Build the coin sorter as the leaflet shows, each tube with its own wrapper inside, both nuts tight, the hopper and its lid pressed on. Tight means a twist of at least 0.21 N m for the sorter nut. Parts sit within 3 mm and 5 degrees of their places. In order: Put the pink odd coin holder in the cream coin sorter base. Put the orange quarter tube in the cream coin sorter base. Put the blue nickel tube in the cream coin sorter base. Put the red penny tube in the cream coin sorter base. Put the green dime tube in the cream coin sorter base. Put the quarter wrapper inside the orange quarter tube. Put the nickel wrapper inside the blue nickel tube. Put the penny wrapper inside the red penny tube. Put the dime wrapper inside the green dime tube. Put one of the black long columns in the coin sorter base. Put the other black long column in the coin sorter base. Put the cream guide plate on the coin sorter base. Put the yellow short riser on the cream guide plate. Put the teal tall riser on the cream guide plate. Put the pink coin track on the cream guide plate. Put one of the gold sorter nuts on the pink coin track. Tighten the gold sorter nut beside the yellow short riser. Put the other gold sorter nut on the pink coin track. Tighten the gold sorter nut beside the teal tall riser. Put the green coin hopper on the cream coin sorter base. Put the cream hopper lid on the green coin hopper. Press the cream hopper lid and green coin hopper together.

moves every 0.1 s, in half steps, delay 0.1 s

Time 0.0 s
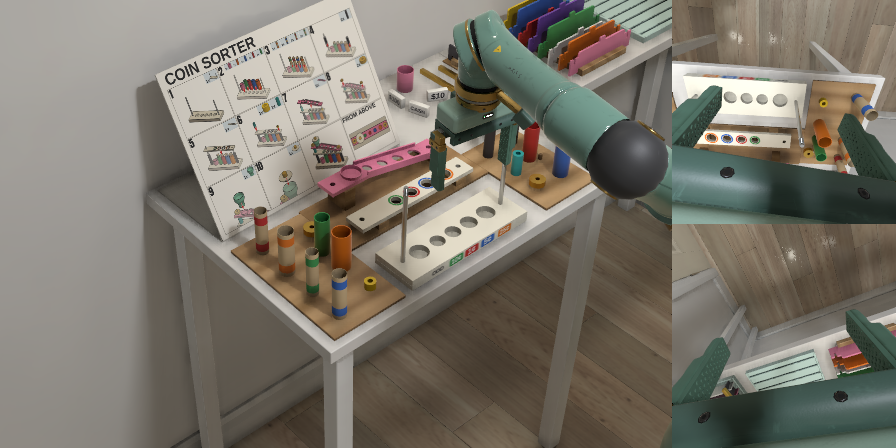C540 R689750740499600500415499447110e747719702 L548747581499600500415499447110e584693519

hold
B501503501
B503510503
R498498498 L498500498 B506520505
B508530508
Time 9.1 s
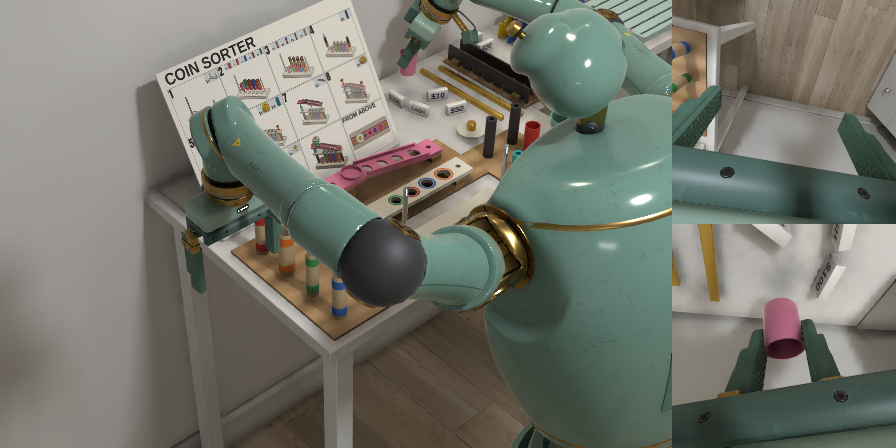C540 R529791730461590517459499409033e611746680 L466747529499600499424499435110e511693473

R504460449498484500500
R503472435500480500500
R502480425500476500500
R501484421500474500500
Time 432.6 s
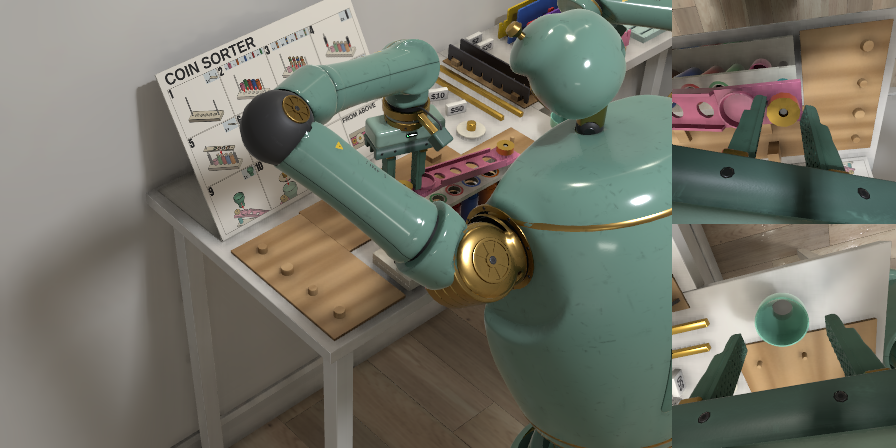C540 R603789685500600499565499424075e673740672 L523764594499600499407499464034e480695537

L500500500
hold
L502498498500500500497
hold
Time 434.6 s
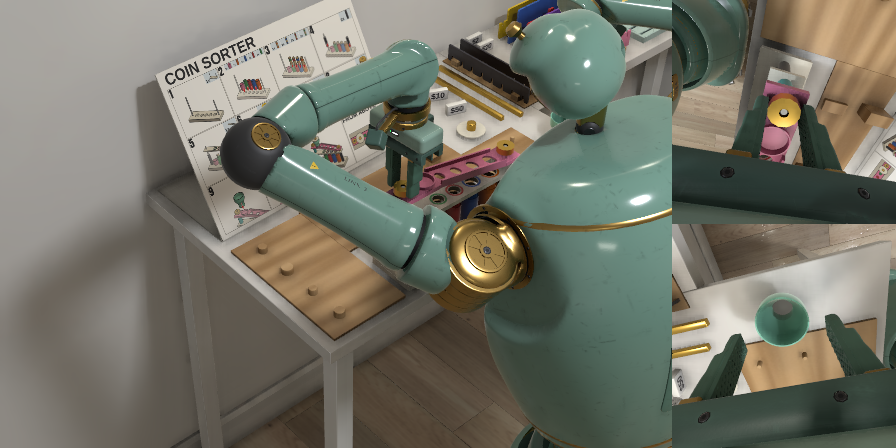C540 R603789685500600499565499424075e673740672 L523764593499600500435499576030e473709541

L502500500500526500500
L502500500500522500500
L502500500500520500500
L500500498500520500500
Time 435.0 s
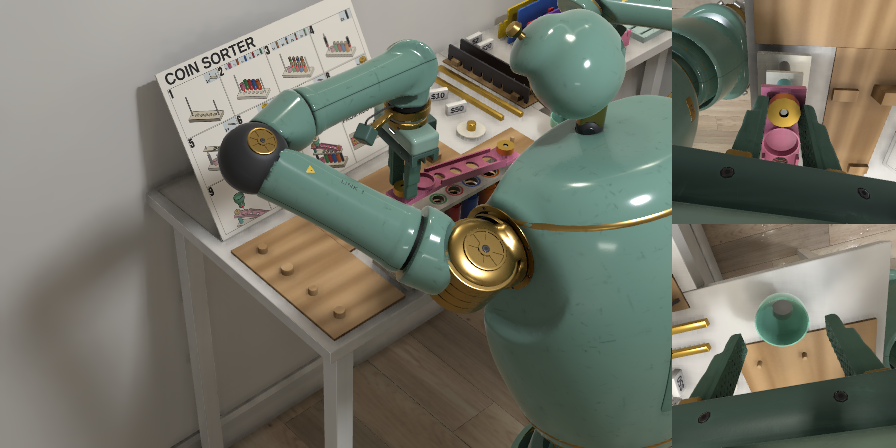C540 R603789685500600499565499424075e673740672 L523764593499600500452499587030e472711543

L500500498500530500500
L500500498500548500500
L502500498500558500500
L502500498500562500508
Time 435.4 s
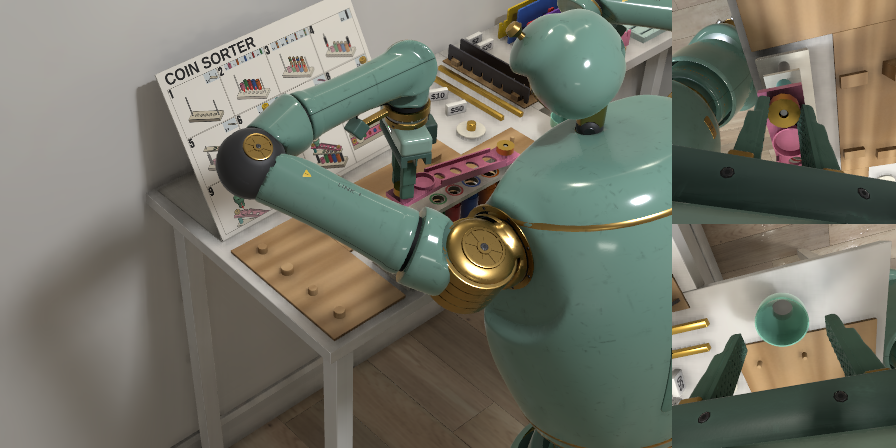C540 R603789685500600499565499424075e674740672 L523764592499600501479499598028e471714543

L502500498500562500500e494532515
L502500498498562500508
L502500498500554500500
L502500498500536500500
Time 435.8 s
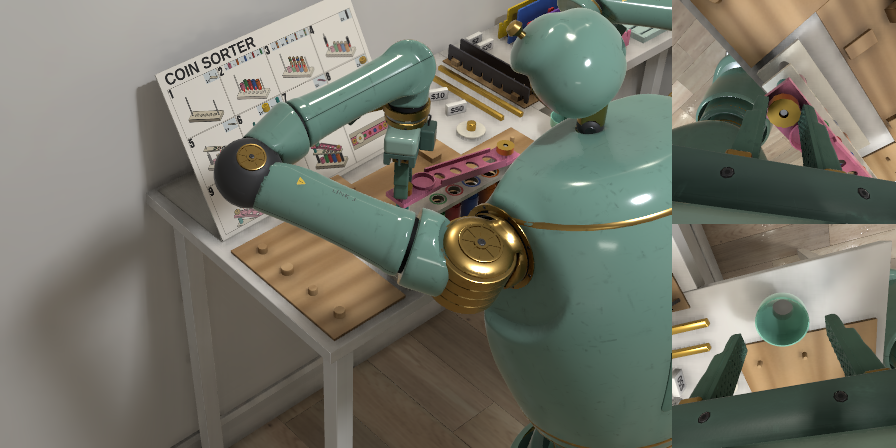C540 R603789685500600499565500424075e674740672 L522764593500600500519500598030e469720546

L500500498500524500500
L500500498500522500500
L500500498500520500500
L502500498500520500508
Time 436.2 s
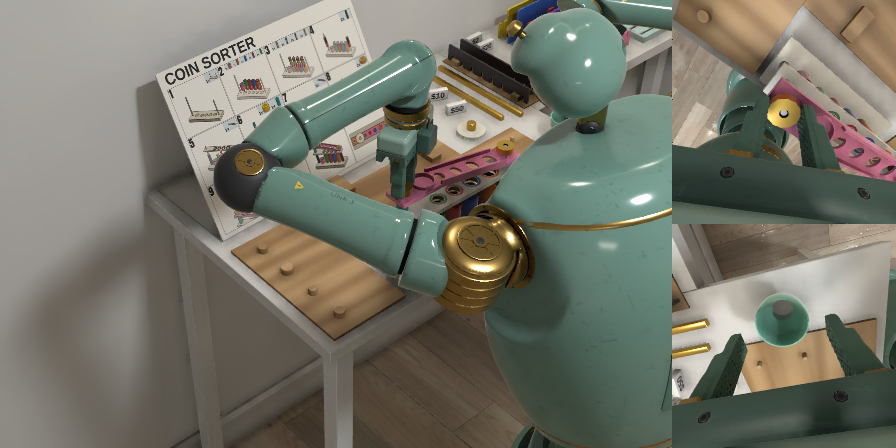C540 R603789685500600499565499424075e674740672 L522764593500600501543499590029e469723547

L502500498500524500500
L500500498500530500500
L500500498500526500508
L500500498500514500500
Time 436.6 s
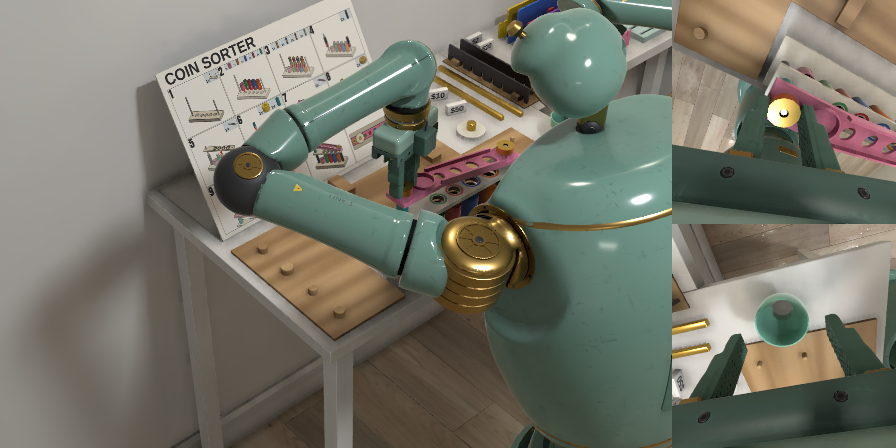C540 R603789685500600499565499424075e674740672 L522764593500600501560499580029e469725548

hold
hold
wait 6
L502500498500502500492
hold
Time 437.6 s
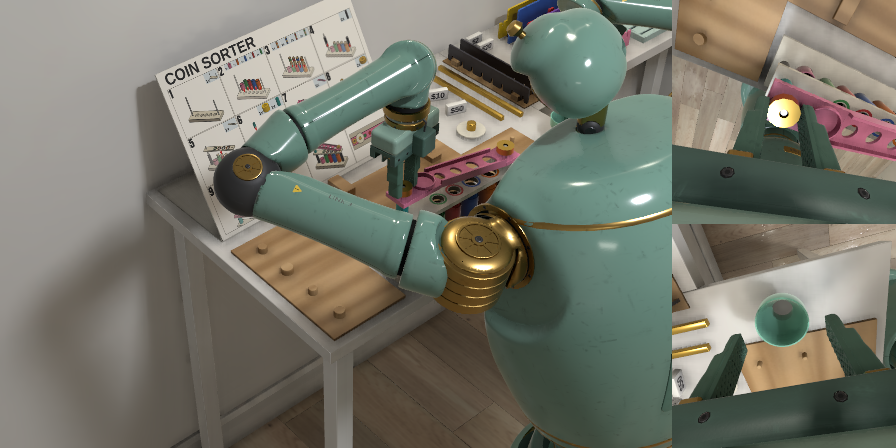C540 R603789685500600499565499424075e674740672 L522764593500600501562499578029e468726548

hold
hold
L502498498498506500500
L502498498498512500500
L502498498500516500500
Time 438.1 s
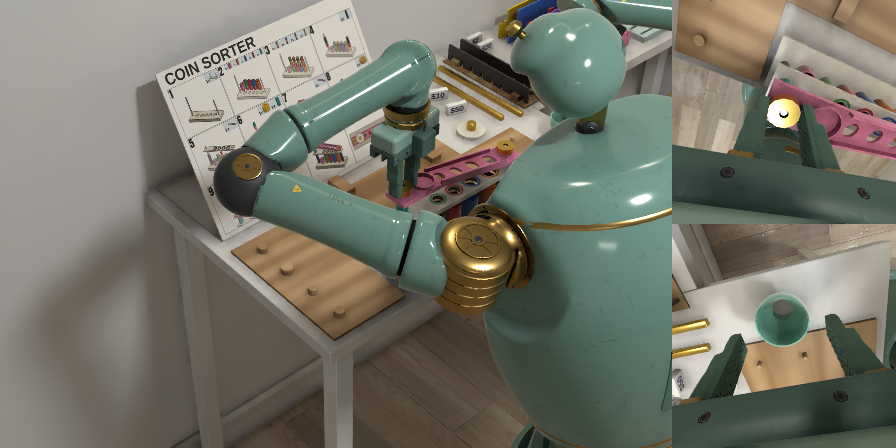C540 R603789685500600499565499424075e673740672 L522764593500600501564499577028e468726549

L502498498500516500500
L502498498500512500500
L502498498500508500500
L502498498500500500500
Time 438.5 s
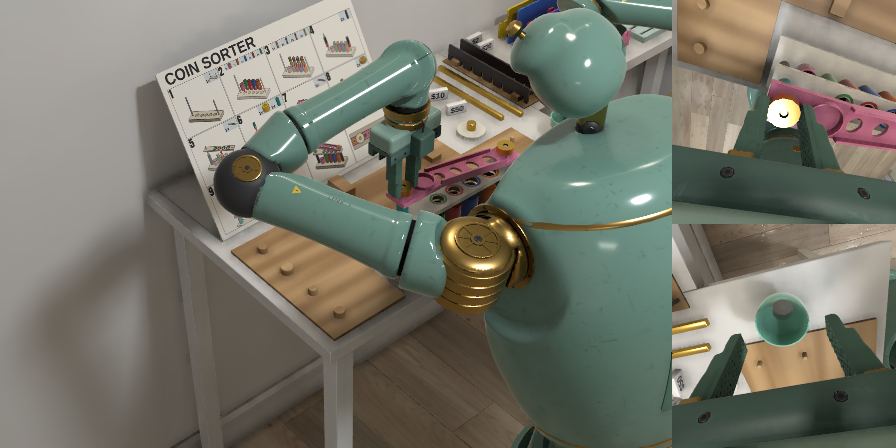C540 R603789685500600499565499424075e674740672 L522764593500600500570499571028e468727549

hold
hold
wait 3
L500498498500504500500
L500498498500506500500
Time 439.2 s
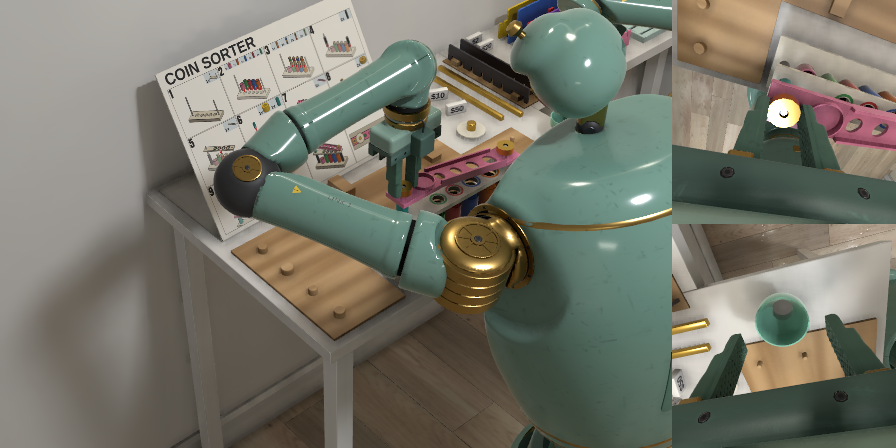C540 R603789685500600499565499424075e674740672 L522764593500600500570499571028e468726549

L500498498500506500500
hold
hold
hold
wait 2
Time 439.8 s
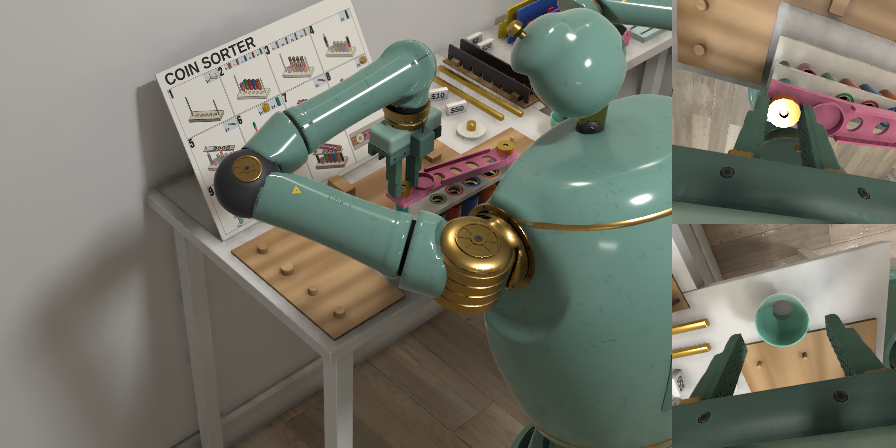C540 R603789685500600499565499424075e674740672 L522764593500600500571499570028e468727549

L502498498500504500518
hold
hold
L500500500
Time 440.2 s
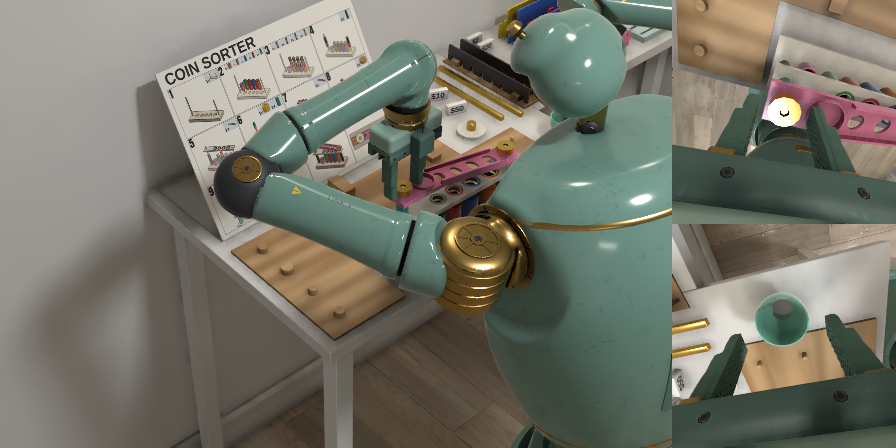C540 R603789685500600499565499424075e674740672 L522764593500600501572499569046e468727549

L500494500
L500484498500498500500
L500476496500494500500
L495474494500488498500
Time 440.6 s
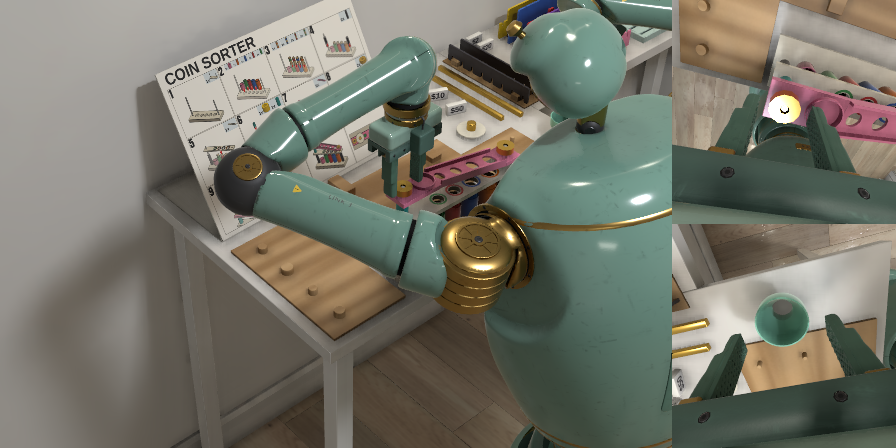C540 R603789685500600499565499424075e673740672 L522763593501600500572499569046e469726549

L493478493500480496500
L491488489498474496500
L488494487498470496500
L489496489498468496500
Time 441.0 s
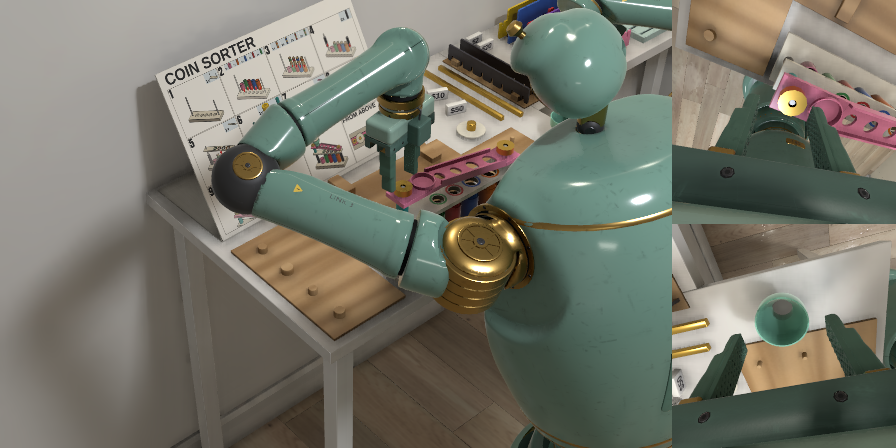C540 R603789685500600499565499424075e674740672 L520758591503600500560499580046e468722545

L489498489498468496500
L489496489500468496500
L488496487499468494500
L488496487497470494500
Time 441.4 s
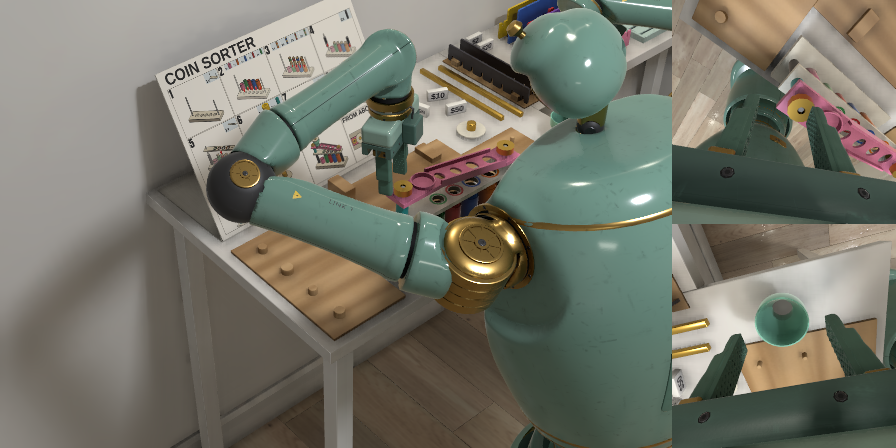C540 R603789685500600499565499424075e674740672 L518758589506600500541498591046e468720539

L488496487498470496524
L489498489498468496500
L489498489500468496500
L489496489500468496500
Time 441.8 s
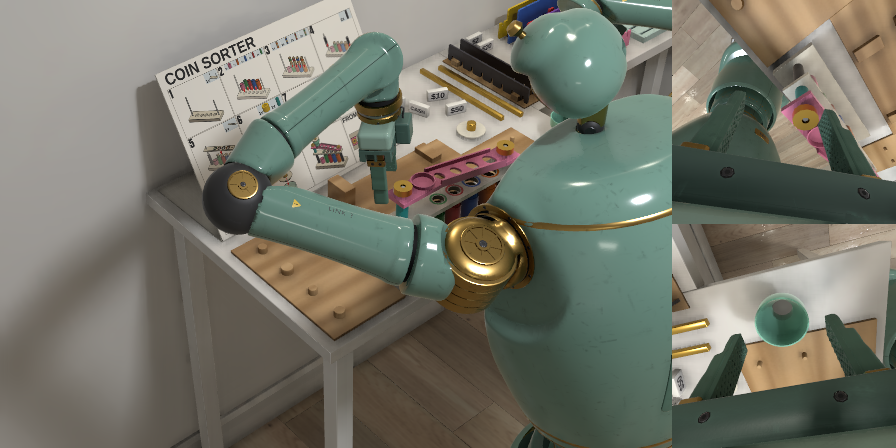C540 R603789685500600499565499424075e674740672 L516757586510600500518498598070e467720532

L488496487497470494500
L490496487499470492500
L491496489501472490500
L489496489505474487500
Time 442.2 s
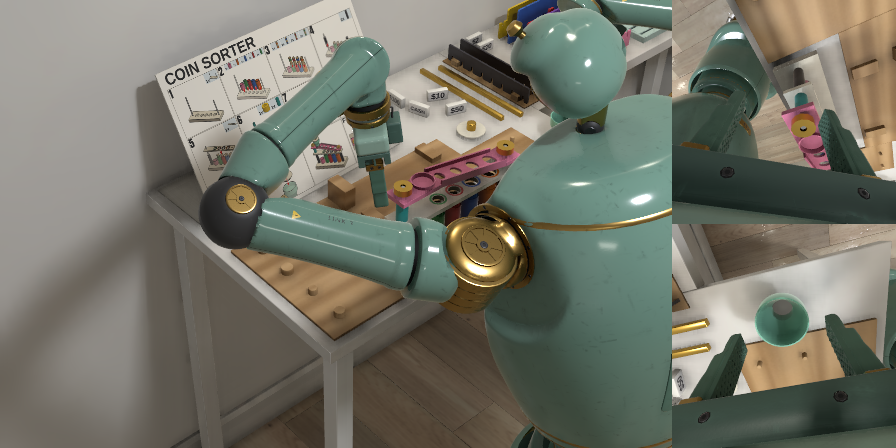C540 R603789685500600499565499424075e674740672 L513757584514599502494499600070e466720526

L489496489506474485500
L489496489508474483500
L489496491508474483500
L489496491508474483500
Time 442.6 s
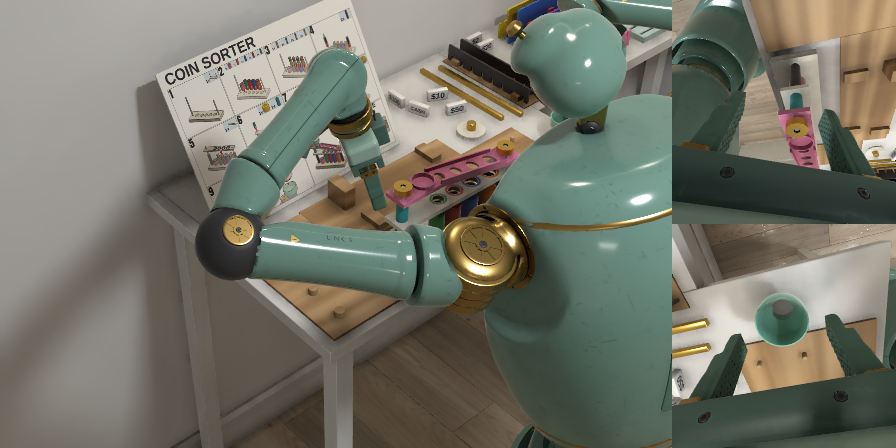C540 R603789685500600499565499424075e674740672 L511756581525596512471496596070e466724516

L489496489506474483500
L489496489506474483500
L489494491508474483500
L487494491508476483500
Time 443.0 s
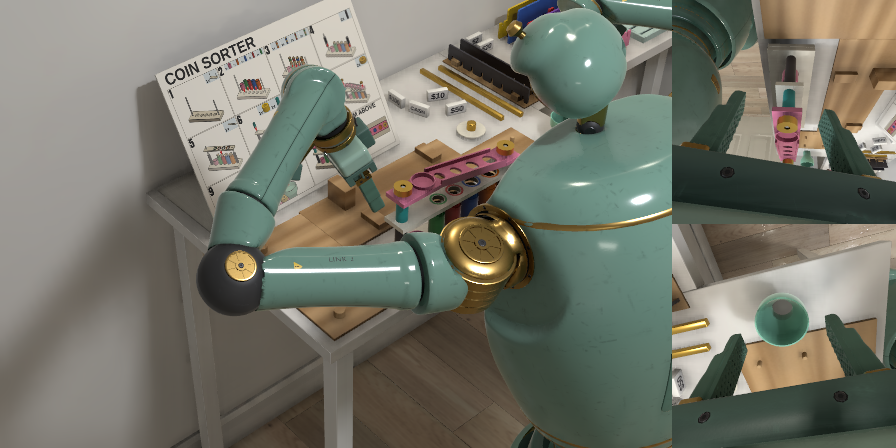C540 R603789685500600499565499424075e674740672 L508755580534591523452496588070e467729505

L487496489508476483500
L489496491508476485500
L491496493507480487500
L493496495503486490500
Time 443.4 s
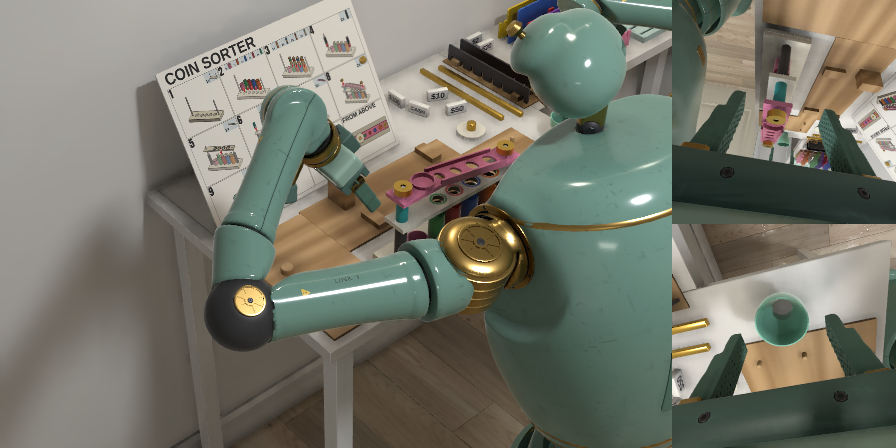C540 R603789685500600499565499424075e674740672 L506754578540585535436498577070e470734495

L496498496502492496500
hold
hold
R500504500
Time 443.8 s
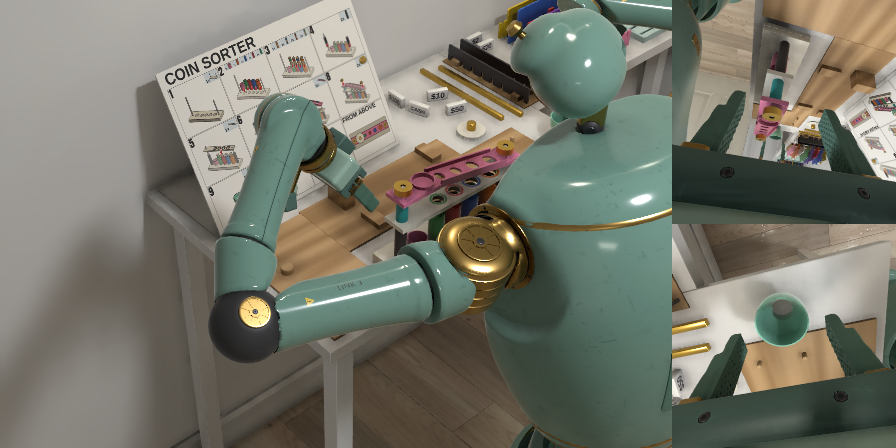C540 R603789685500600499565499424075e674740672 L505754578540583538432499574070e472735491

R500510500
R500520500
R500528500
R500532500
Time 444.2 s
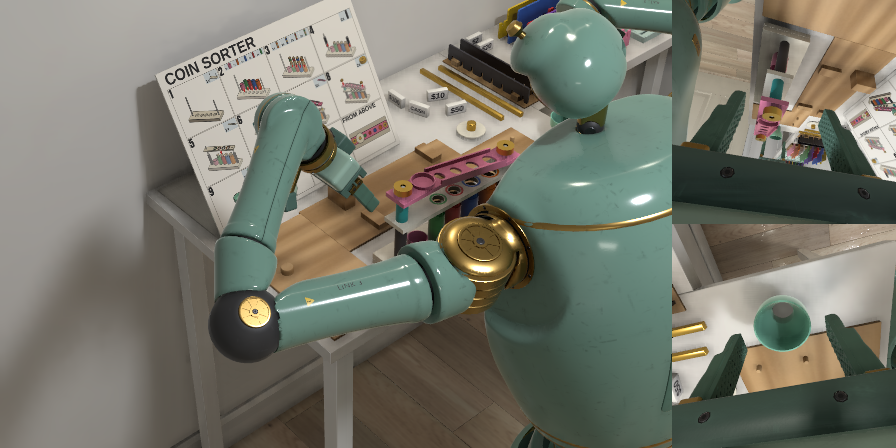C540 R602792685500600499565499424075e673741672 L505754578540583538432499574070e472735491

R500530502
R500524500
R500514500
R500506500
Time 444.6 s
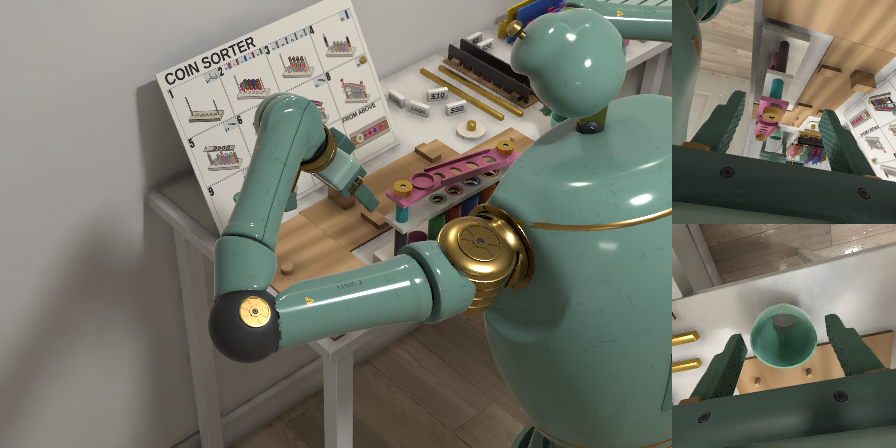C540 R602798685500600499565499424075e673742672 L505754578540583538432499574070e472735491

hold
hold
R502500498500500500494
hold
hold
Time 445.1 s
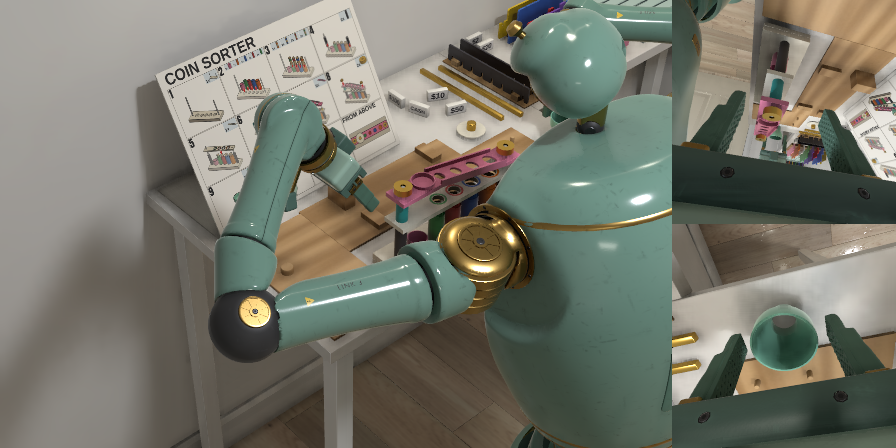C540 R602799685500600499565499424075e674743672 L505754578540583538432499574070e472735491

R500498500500500500494
hold
R500498500500500500494
hold
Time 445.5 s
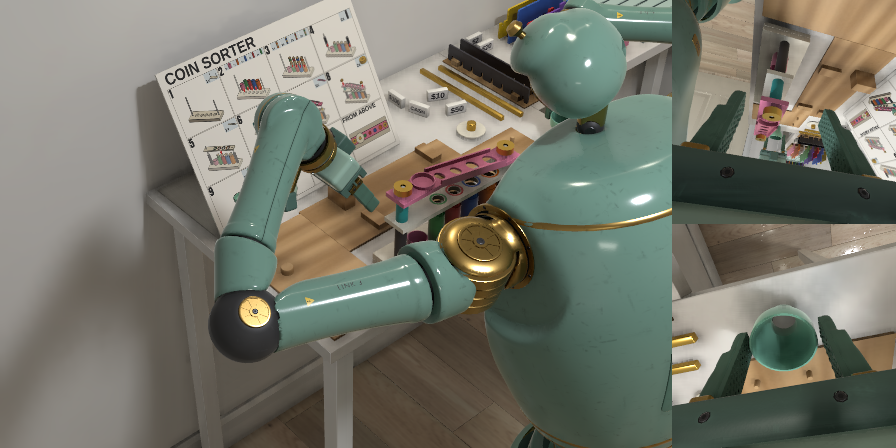C540 R602799685500600499565499424063e673743672 L505754578540583538432499574070e472735491

R500500498500500500494
hold
hold
R502500500
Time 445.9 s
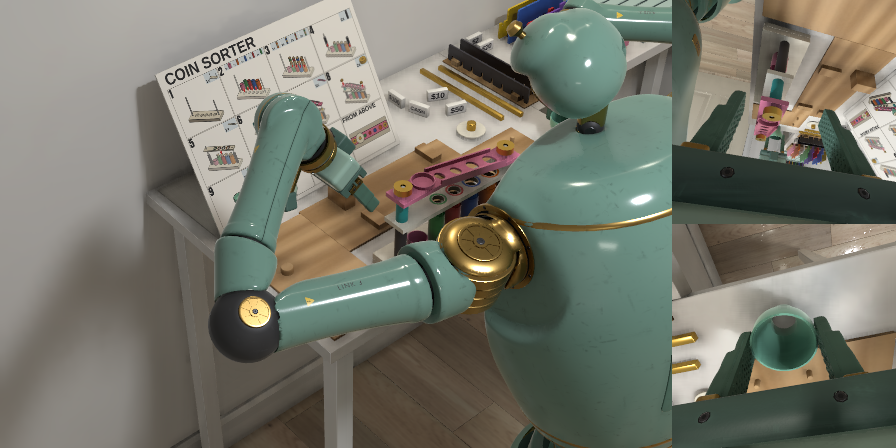C540 R602799685500600499565499424055e673743672 L505754578540583538432499574070e472735491

R502500500500500500494
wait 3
R500488500
R500474500
R498454498
R497438494
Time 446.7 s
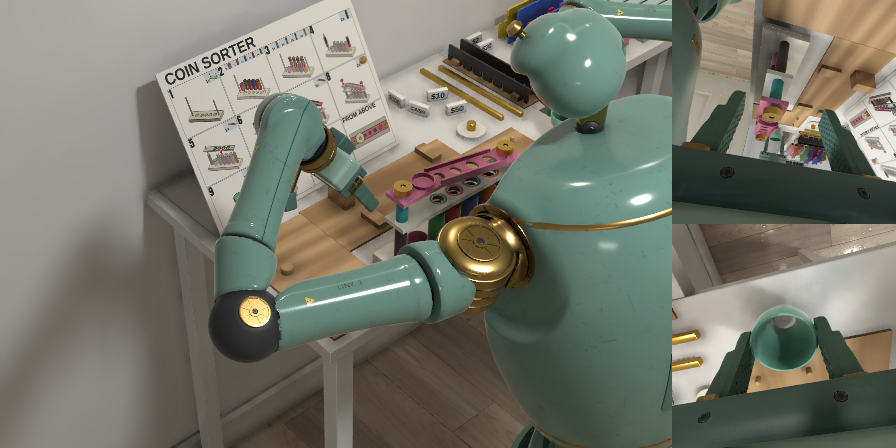C540 R602797685500600499565499424055e673742672 L505754578540583538432499574070e472735491

R488434483
R477438472
R470442463
R467446457
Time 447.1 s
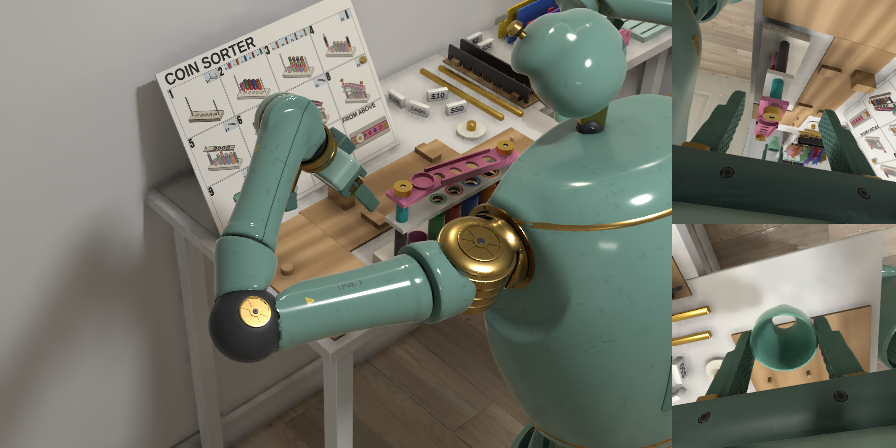C540 R600783682500600499565500424055e670739674 L505754578540583538432499574070e472735491

R465448456
R465448456
R465448456e457468513
R465448456
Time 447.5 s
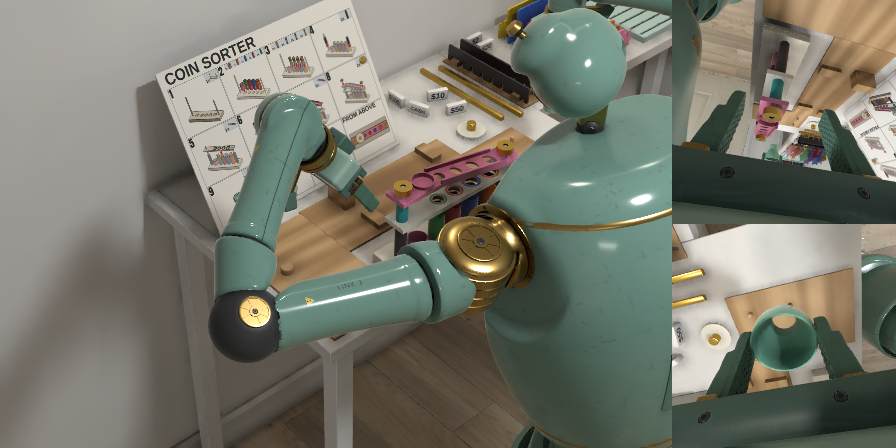C540 R592771673500600500565499424055e662734677 L505754578540583538432499574070e472735491

R467448455
R465450456
R463454456
R462460452
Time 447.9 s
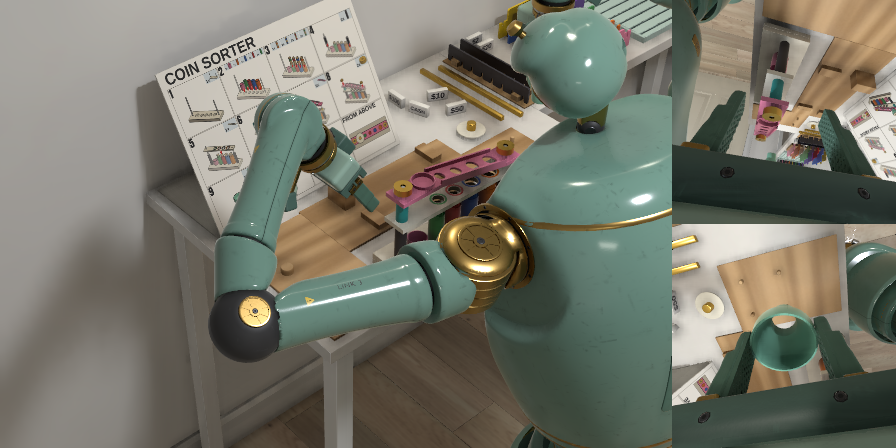C540 R584760663500600500565499424055e651727680 L505754578540583538432499574070e472735491

R458474446
R453486443
R451492441
R451492441
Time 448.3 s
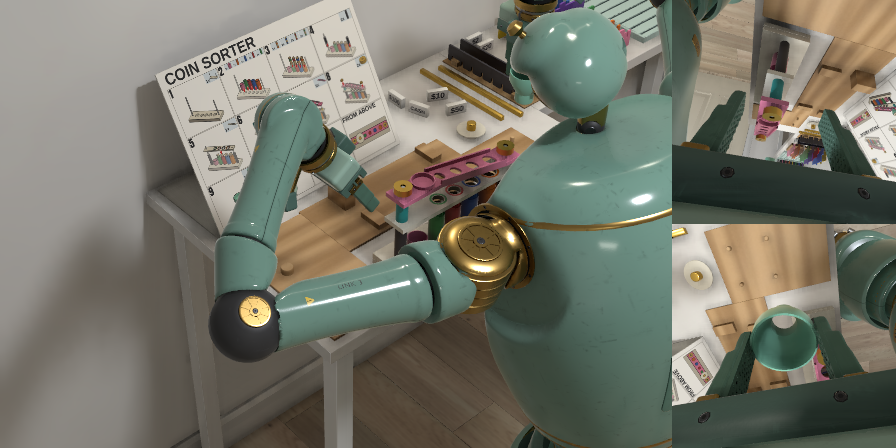C540 R576754653501600500565499424055e636722681 L505754578540583538432499574070e472735491

R451492441
R451492441
R451492441
R451492441
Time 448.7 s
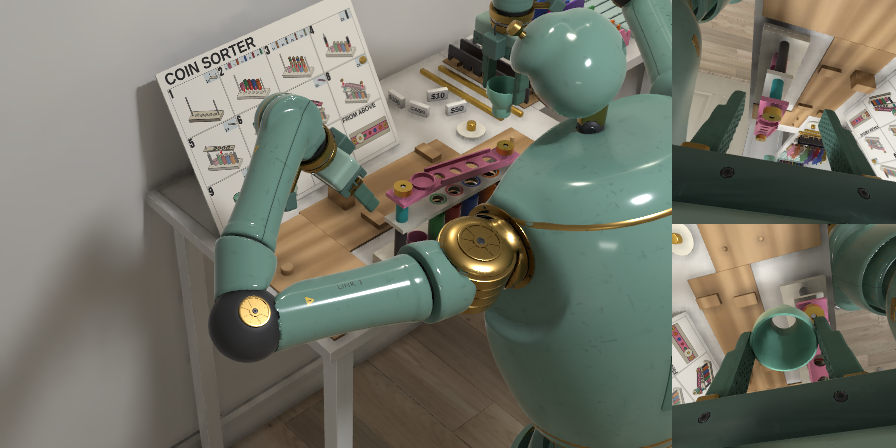C540 R564752639501600500565499424055e619720679 L505754578540583538432499574070e472735491

R451492441
R451494441
R451494441
R453494441
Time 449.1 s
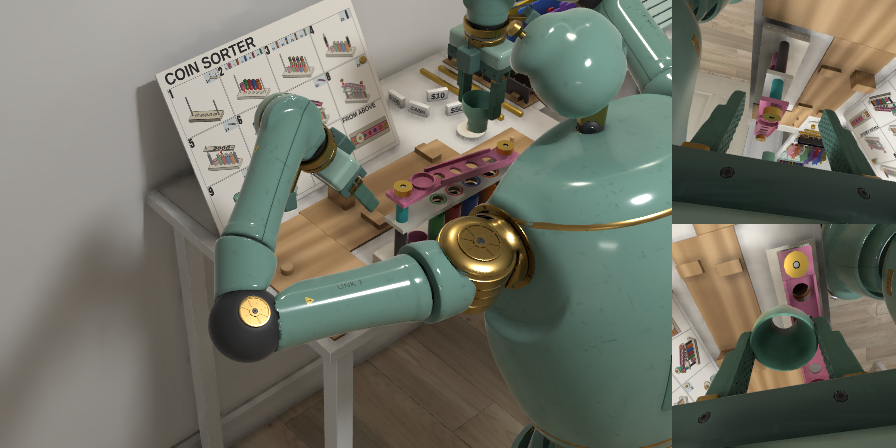C540 R552750626501600499565499424055e603718673 L505754578540583538432499574070e472735491

R453494441
R451496439
R451500441
R453504443
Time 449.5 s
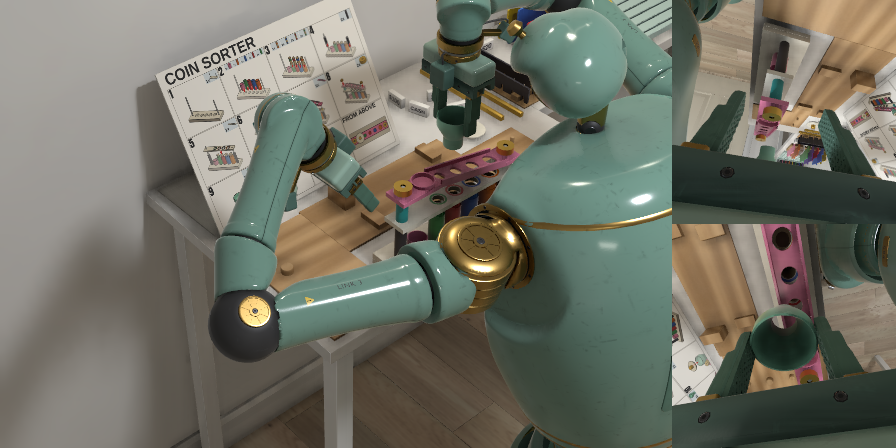C540 R543749615501600499565499424055e588716663 L505754578540583538432499574070e472735491

R456510447
R463516454
R477518470
R488516485
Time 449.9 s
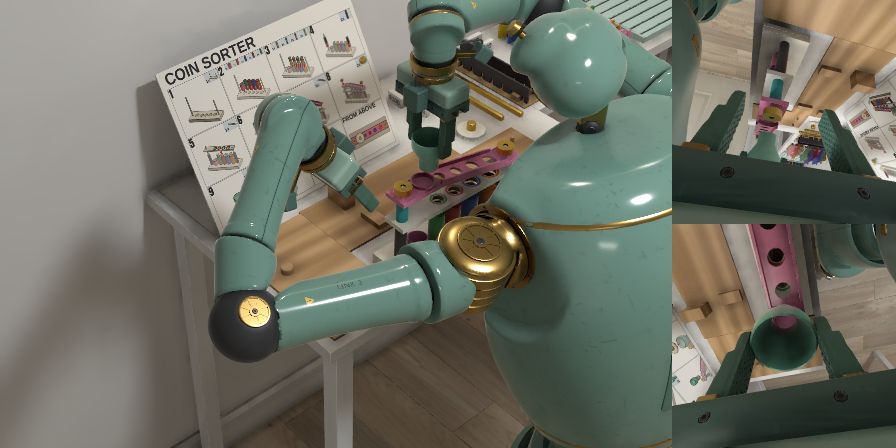C540 R532752602501600499565499424055e578716654 L505754577540583538432499574070e472735491

R495510494 L502498500
hold
hold
hold
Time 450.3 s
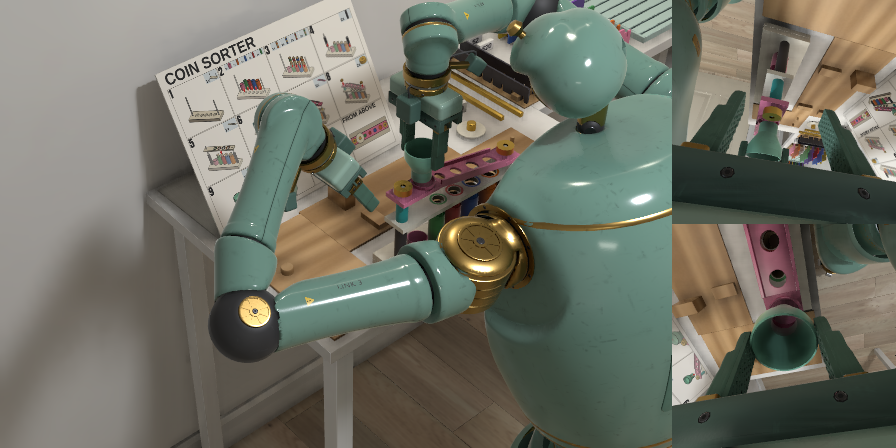C540 R530754600500600499565499424055e576718652 L505754578540583538432499574070e472735491

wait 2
R504500500
R506500499
R504502500
R502504500
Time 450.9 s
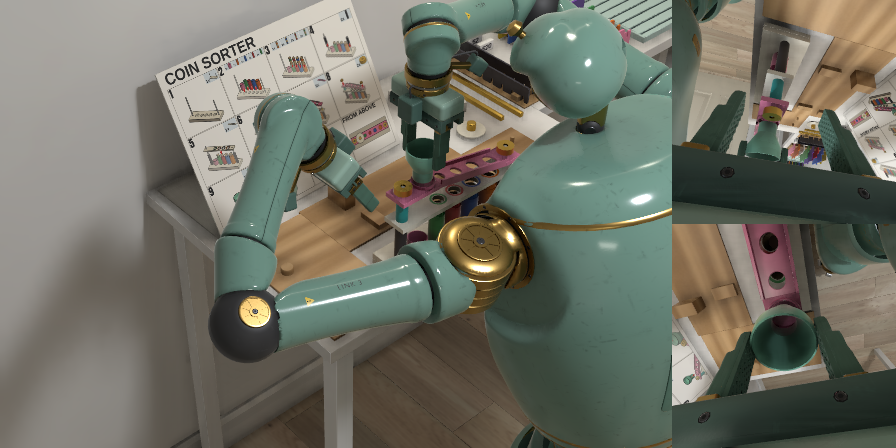C540 R531754600500600499565499424055e576718653 L505754577540583538432499574070e472735491

R502504500
R502504500
R500504498
R500504498
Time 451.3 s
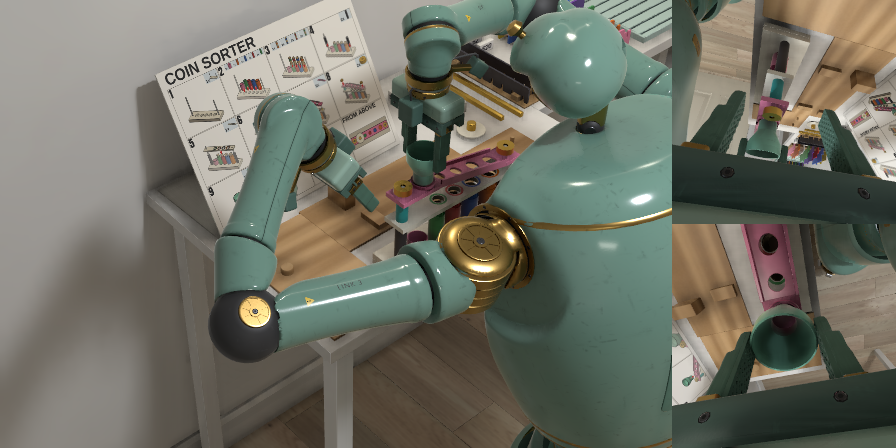C540 R531755600500600499565499424055e576719653 L505754577540583538432499574070e472735491

hold
R502504500
hold
R500502500
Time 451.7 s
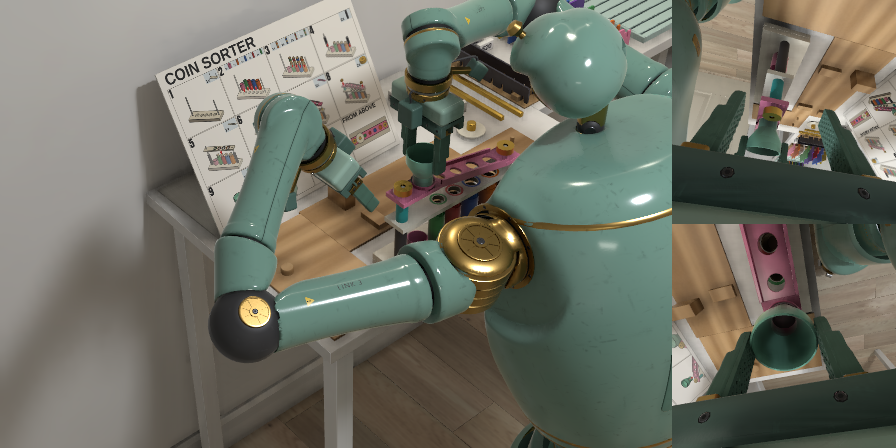C540 R531757600500600499565499424055e576720653 L505754577540583538432499574070e472735491

R500502500
R502502498
R502502498
R502504500
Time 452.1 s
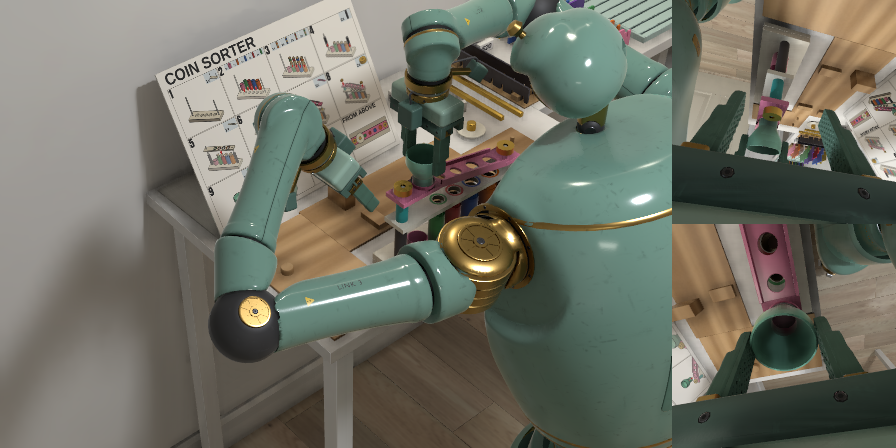C540 R531757600500600499565499424055e576720653 L505754577540583538432499574070e472735491

R500506500
R500498500
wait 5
R500502500
R502508498
R502514498
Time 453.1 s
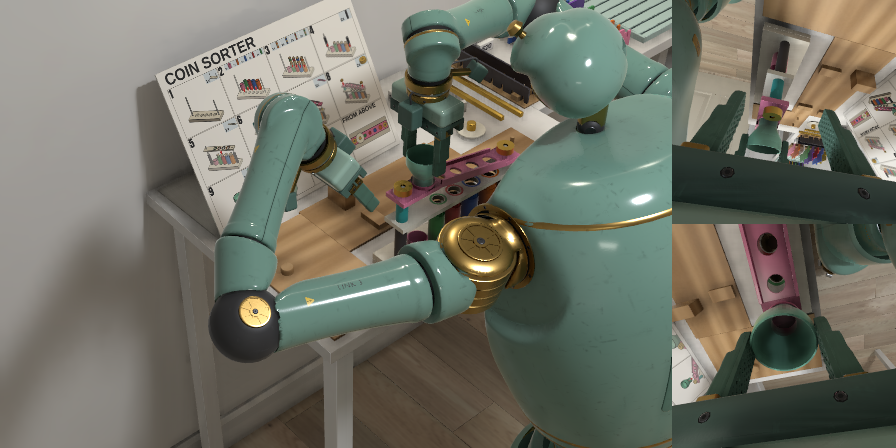C540 R531757600500600499565499424055e576720653 L505754577540583538432499574070e472735491

hold
hold
R500512500
hold
R502510500
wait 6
R502514498
R502518498
R502520500
hold
